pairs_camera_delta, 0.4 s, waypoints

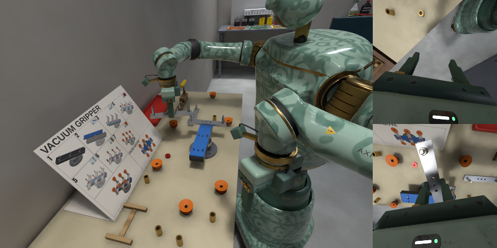R -62 -47 805, 7 83 55, -6 -55 83, 27. L 167 162 430, 7 83 56, 92 -26 28, 74. Base. Camera 566, -7 -83 -55

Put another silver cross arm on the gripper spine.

R: position x=+111 y=+85 z=-68 rotation rx=+1.3 ry=+14.9 rz=+10.3 grip=-10 | L: position x=+0 y=+0 z=+0 | base forward=+0 left=+0 turn_left=+0.0
